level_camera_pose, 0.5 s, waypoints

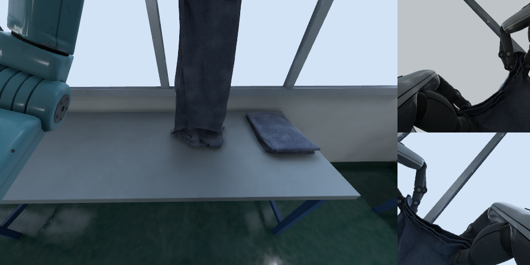R 89 -72 491, -40 69 61, -29 -72 63, 0, tips 13 36 126, 21 50 126, 2 52 127. L -41 -69 492, 40 69 60, -29 72 -63, 0, tips 14 -39 124, 23 -52 126, 3 -48 124. Base. Head 0 40. Camera 555, 0 64 77, 100 0 0
R522482373460569561471428563000t500500500i500500500m500500500 L490483373540569560471572437000t500500500i500500500m500500500 B500500500 E500500

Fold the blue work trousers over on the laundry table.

Rt505535485i498478489m502488493 L490483373539569561471572437000t504471487i496522489m502507496
